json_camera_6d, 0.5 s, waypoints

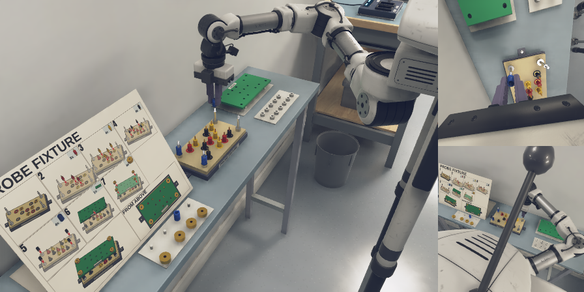R -14 -141 1157, 2 79 62, 86 30 -41, 14. Base. Camera 710, -1 -79 -61
{"arm": {"position": [-0.014, -0.141, 1.157], "rotation": [0.508, -0.538, 0.673, 0.862, 0.303, -0.408], "gripper": 0.014}, "base": [0.000, 0.000, 0.000]}

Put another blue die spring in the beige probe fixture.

{"arm": {"position": [-0.012, -0.128, 1.168], "rotation": [0.508, -0.538, 0.673, 0.861, 0.303, -0.408], "gripper": 0.000}, "base": [0.000, 0.000, 0.000]}
